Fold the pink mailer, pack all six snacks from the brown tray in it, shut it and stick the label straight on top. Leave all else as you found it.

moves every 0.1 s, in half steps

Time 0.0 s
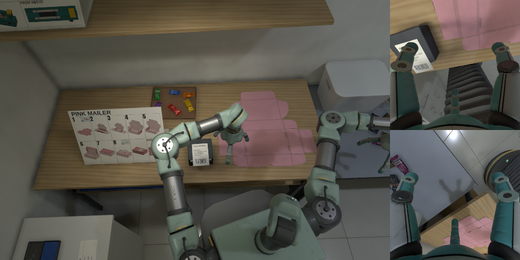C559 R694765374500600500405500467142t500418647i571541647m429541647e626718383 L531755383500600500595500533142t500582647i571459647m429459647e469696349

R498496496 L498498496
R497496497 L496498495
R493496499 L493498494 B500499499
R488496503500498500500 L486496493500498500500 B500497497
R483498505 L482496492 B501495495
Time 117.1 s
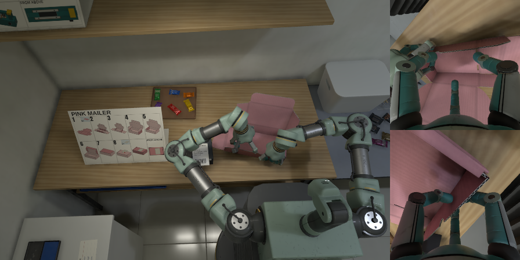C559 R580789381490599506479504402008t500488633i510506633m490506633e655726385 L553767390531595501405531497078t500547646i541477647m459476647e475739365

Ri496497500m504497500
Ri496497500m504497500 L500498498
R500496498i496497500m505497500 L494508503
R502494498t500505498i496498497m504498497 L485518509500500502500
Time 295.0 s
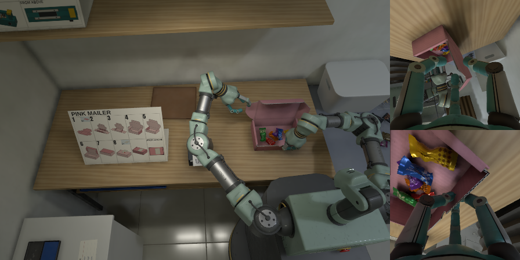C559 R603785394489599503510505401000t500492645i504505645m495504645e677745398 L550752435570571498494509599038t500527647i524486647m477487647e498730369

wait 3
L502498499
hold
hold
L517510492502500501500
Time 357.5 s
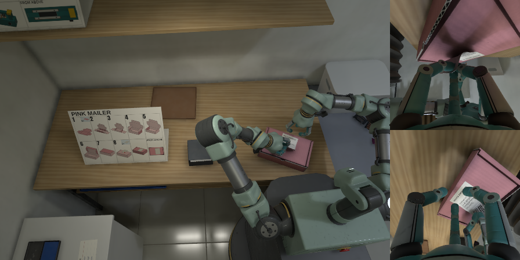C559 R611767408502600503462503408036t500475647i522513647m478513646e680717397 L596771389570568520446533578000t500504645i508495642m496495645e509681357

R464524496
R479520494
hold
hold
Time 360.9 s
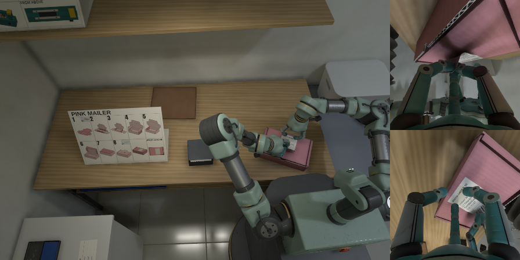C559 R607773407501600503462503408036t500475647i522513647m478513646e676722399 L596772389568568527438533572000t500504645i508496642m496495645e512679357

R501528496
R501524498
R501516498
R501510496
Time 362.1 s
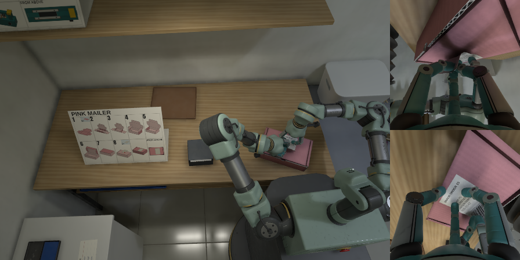C559 R605777401500600504462504408035t500471647i520512646m480512646e675725399 L596772388568568527438533572000t500504645i508495642m496495645e513679357

Rt500505499m497504501
Ri504505502m496504501
Rm496504502
hold
Rt500499500i505506503m496505502
Ri505507503m495505502
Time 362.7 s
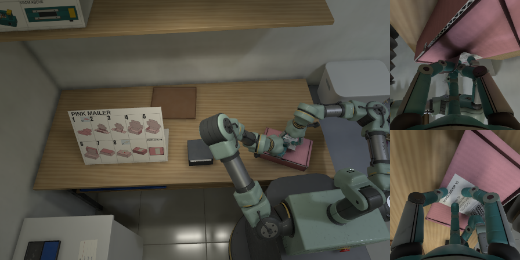C559 R605777401500600504462504408032t500475646i520511646m480512646e675725399 L596772389568568527438533572000t500504645i508495642m496495645e513679357

R500508494 L501500498t500491494i491505494m512509491
R500512494i506507503m495505502 L503504497t500501500i499500500m501500500
R500514494m495505502 L505508497499500502500t500501500i501499500m499499500
Ri507508503m494505502 L503512497t500502500i502498500m498499500
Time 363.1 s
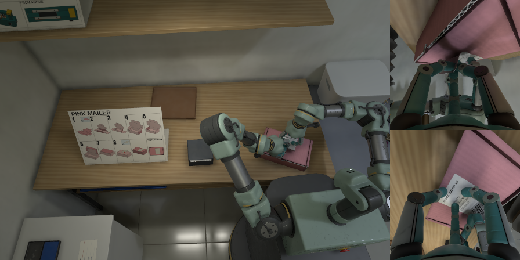C559 R605777401500600504462504408033t500474647i520511646m479512646e675725399 L596773389568568527438533572000t500506645i509496642m494494646e513679358

Rm494505503 L502510499t500503499i504497500m498498499
Lt500511500i510494503m491496500
R499514496i507509504 Lt500516501i518491505m487495500
Ri508509504m493505503 Li522489507m489496501
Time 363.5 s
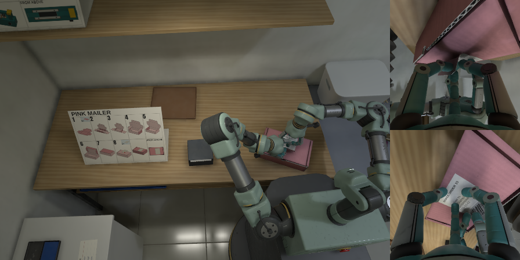C559 R605777401500600504462503408033t500475646i521512646m479513646e675726399 L596774389567569527438532572019t500520646i512492641m485490646e514679359

Ri508509504m493505503 Lt500505501i524488507m494498501
Ri508509504 Li508496503m498500501
Rm492505503 Li496502500
Ri509510504 Li491505499
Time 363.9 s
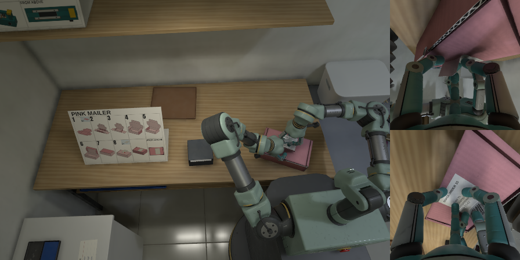C559 R605777401500600504462503408033t500475646i521512646m479513646e675726399 L597774389567569527438533572033t500522646i526485647m481489647e514680359

Li491505499
Rm491505503 Li494503500
Ri510510504 Le489512503
Rt500500501
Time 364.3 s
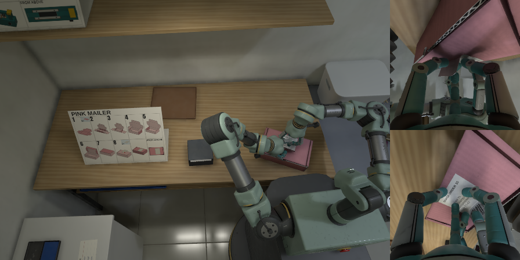C559 R605777401500600504462503408033t500475646i521512646m479513646e675726399 L597774389567569527438532571027t500522647i519489647m481489647e514680359

Rm490505504 Le478522504
Ri510511505
Ri511510504 Le474526503
Rt500499500i511510504
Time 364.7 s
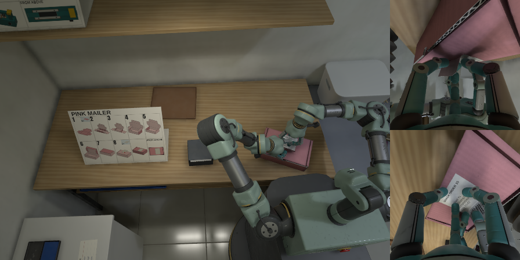C559 R605777401500600504462504408034t500475647i521512646m479513647e675725399 L597774389567569527438532571027t500522647i519489647m481489647e511682359

Rm490504503 Le474526503
Rm489504503
Le476526504
Ri511511504
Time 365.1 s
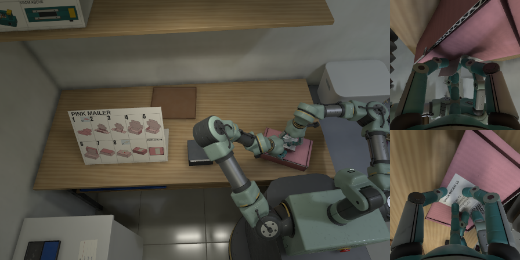C559 R605777401500600504462503408034t500475647i521512646m479513647e675725399 L597774389567569527438532571027t500522647i519489647m481489647e507686359

Ri512511504 Le477530502
hold
Rm489504503 Le474534503
Le474534503
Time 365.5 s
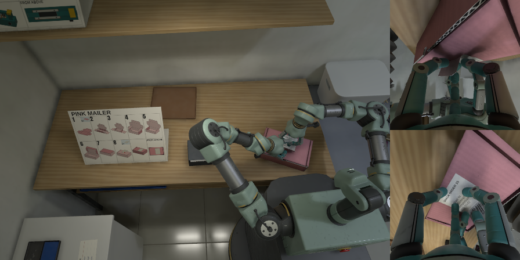C559 R605777401500600504462503408035t500475647i521512646m478513647e675725399 L597774389567569527438532571027t500522647i519489647m481489647e504690359

Le472540503
Rm489503503 Le474540503
R502516494 Le472544503
Ri513511504 Le470550502
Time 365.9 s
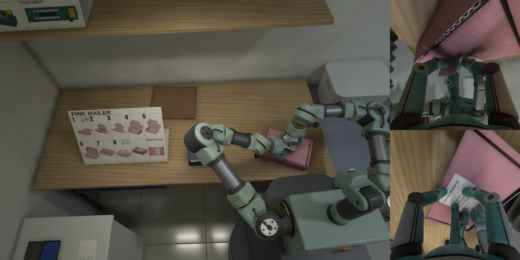C559 R605777401500600504462503408035t500474647i521513646m478513647e675725399 L597774389567569527438532572027t500522647i519489647m481489647e499696360

Le470556502
Le468564501
Le470568502
Le470576502
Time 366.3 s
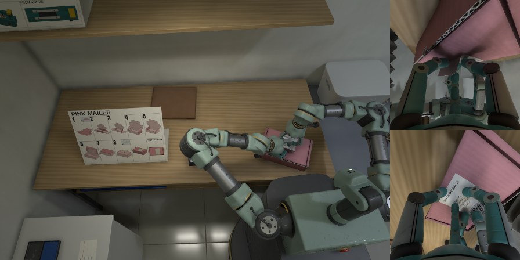C559 R605777401500600504462503408035t500474647i521512646m478513647e675726399 L596774389567569527438532572027t500522647i519489647m481489647e493706360

Rt500500499 Le472582503
Le476588504
Ri513512505 Le481592503
Rm490503503 Le485590500
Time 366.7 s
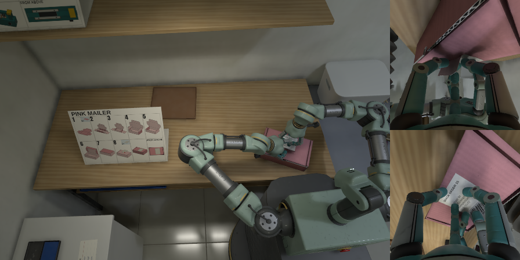C559 R605776401500600504462503408036t500474646i522513646m477513647e675725399 L597774389567569527438532572027t500522647i519489647m481489647e489720360

L499498498e488578499
Rt500500501i513511505 L495492496e490548493
L489482495e485516487
Ri513511504m493503502 L481478493e481496480
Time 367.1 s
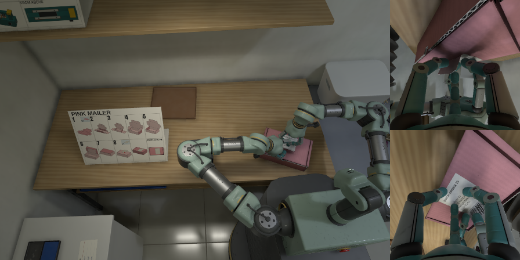C559 R605776401500600503462503408037t500474647i522513647m475513647e675726399 L595773388567569527438533571027t500522647i519489647m481489647e487730359

L474466490e475480472
L466458488e467468462
Rm494503503 L455456491
Rm495503502 L438458505
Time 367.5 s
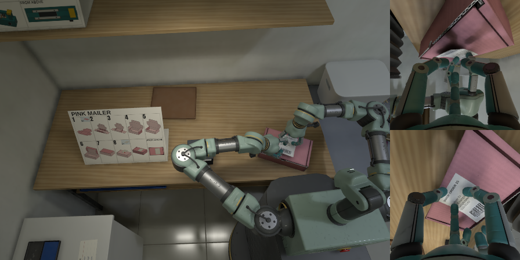C559 R605776401500600504462503408037t500474647i522513647m476513647e675725399 L589767387567569527438532572027t500522647i519489647m481489647e482725354

R502516494 L426462521
R502514494m496503502 L418464533
R502512494 L415466536
Rm496503502 L412466538
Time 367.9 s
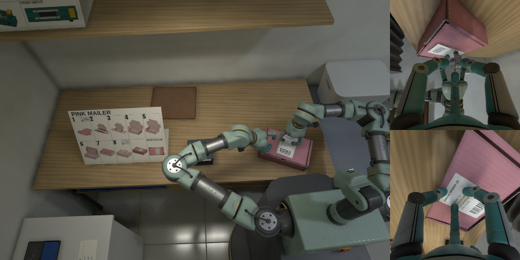C559 R605776401500600503462503408037t500474647i523513647m476513647e675725399 L575761392567569527438533571027t500522647i519489647m481489647e475724342

Rm497503502 L423470530
R504512493 L449478519
Ri512511503m497503501
hold
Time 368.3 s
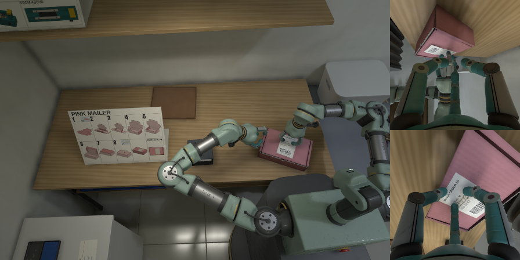C559 R605776401500600504462503408037t500474647i523513647m476513647e675725399 L566758395568569527438533572027t500522647i519489647m481489647e472724336

hold
Ri511510503m498503501
hold
Rm499503501
Ri510509504
Rm500503501 L504500499
Ri510508504
hold
Ri509508503m501503500
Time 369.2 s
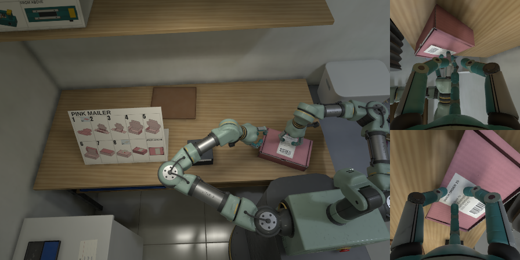C559 R605776401500600504462503408037t500474647i523514647m477513647e675725399 L566758395567569527438533572027t500522647i519489647m481489647e472724336

hold
Ri509507503
R502510494501498498500m501502500
R494508486503496497500
R480504476506496493500i509507504
R472506465506496493500i508508504m501501501
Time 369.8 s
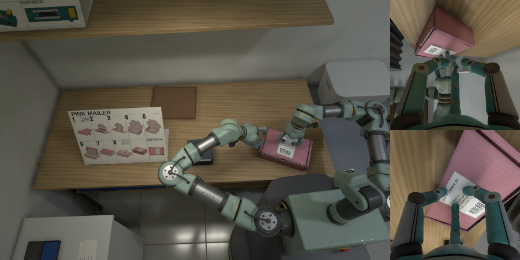C559 R604776400502600505463505407037t500474647i525512647m478514646e673724399 L567758396567569527438533572027t500522647i519489647m481489647e472724336

R470508458505496495500
R474510453i504510503m500499500
R476510452i502510502
R479510450i501510502m499499500
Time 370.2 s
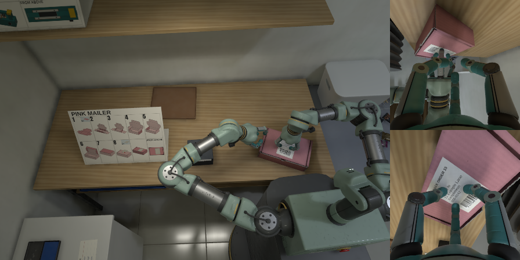C559 R599776393504600507465508407038t500474647i527511648m479513647e666724400 L566758395567569527438533572027t500522647i519489647m481489647e472724336

R481510449i501510502
R493510452i500510502m499500500
R506508458i499510502
R523508471
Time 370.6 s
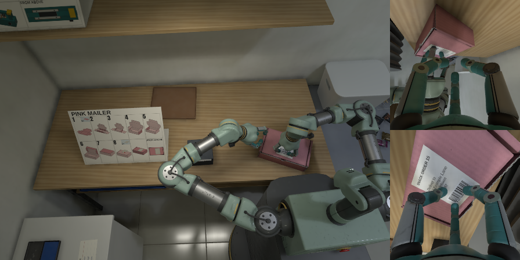C559 R597777386504600507465508407035t500474647i523513647m478512646e662724400 L566758395567569527438533572027t500522647i519489647m481489647e472724336

R535506485i501510501
R538506506i504508502
R535504524i505507502
R529504537i507501502
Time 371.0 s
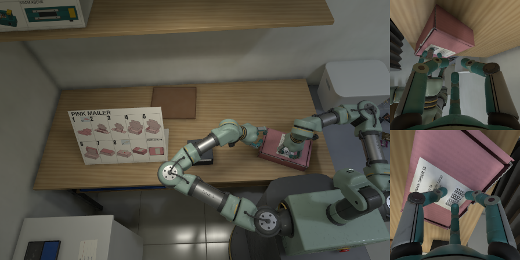C559 R602777386503600507465507407038t500474647i517523646m478513646e667725400 L566758395567569527438533572027t500522647i519489647m481489647e472724336

R527502545i509497502
R526504549i509494502 L502498501
R524502548i508492502
R524502548i506492502
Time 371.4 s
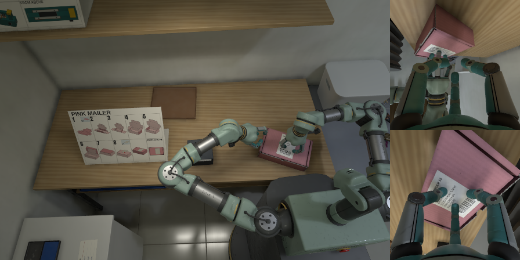C559 R605776393504600506465507407039t500474647i522521647m478513647e673724399 L566758396567569527438533571027t500522647i519489647m481489647e472724337

R524502546i504492501
R524502546i502494501
R524502546i502493501
R514502546i502493500
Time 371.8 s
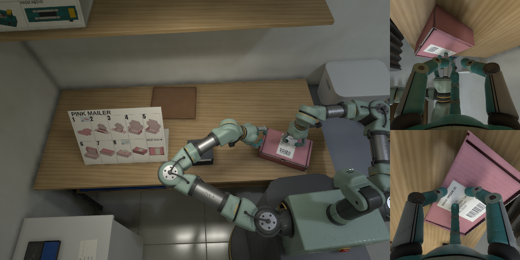C559 R609776401504600506465507407038t500474647i524516647m478513647e677723399 L566758396567569527438533572027t500522647i519489647m481489647e472724337

R503504542i501493500
R487504532i501494500
R472504519i500496500m500499500
R468504497i498497500
